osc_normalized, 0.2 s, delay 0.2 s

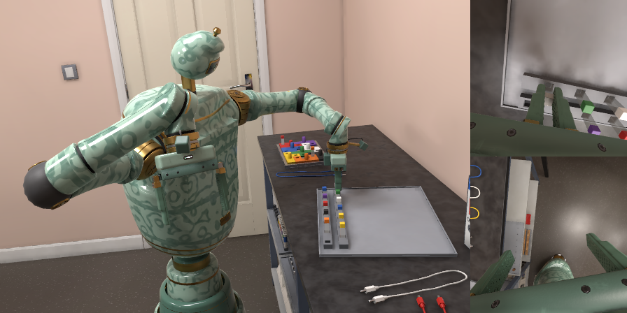R 367 -422 300, 23 -20 -95, -62 -78 1, 110. L 402 319 54, 0 -1 -100, 37 -93 1, 12. Base. Camera 887 -1104 702, -49 80 -33, 86 49 -9

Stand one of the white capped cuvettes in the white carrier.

[0.000, 0.000, 0.000, 0.000, 0.000, 0.000, -1.00, -0.013, 0.017, 0.160, 0.000, 0.000, 0.000, 0.99, 0.000, 0.000, 0.000]
